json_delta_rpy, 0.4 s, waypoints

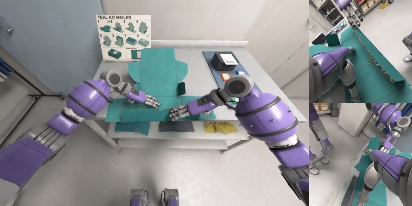R 385 -179 869, 0 -9 -100, 2 100 -9, 96, tips -5 -27 113, 27 143 97, 4 154 102, -15 147 95. L 481 85 816, 1 7 -100, -3 100 7, 96, tips -12 24 111, 22 -141 99, 5 -156 99, -25 -141 101. Base. Head 0 54. Camera 149 0 1326, 58 0 -81, 0 -100 0

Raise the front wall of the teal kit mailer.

{"right": {"position": {"x": 16.8, "y": -2.7, "z": -2.6}, "rotation": {"roll": -0.2, "pitch": 0.4, "yaw": 0.7}, "thumb": {"thumb_x": -0.7, "thumb_y": -1.0, "thumb_z": -0.8}, "middle": {"middle_x": 0.0, "middle_y": 2.8, "middle_z": -4.0}, "ring": {"ring_x": -4.2, "ring_y": -1.1, "ring_z": -0.2}}, "left": {"position": {"x": -0.3, "y": 3.0, "z": -10.6}, "rotation": {"roll": 2.0, "pitch": 0.9, "yaw": 0.1}, "thumb": {"thumb_x": -3.4, "thumb_y": -0.4, "thumb_z": -1.5}, "index": {"index_x": 16.2, "index_y": -6.9, "index_z": -9.8}, "middle": {"middle_x": -3.9, "middle_y": -6.1, "middle_z": -9.3}, "ring": {"ring_x": 16.0, "ring_y": -9.8, "ring_z": -12.1}}, "base": {"forward": -0.1, "left": -0.1, "turn_left": 0.0}, "head": {"pan": 0.1, "tilt": 0.0}}
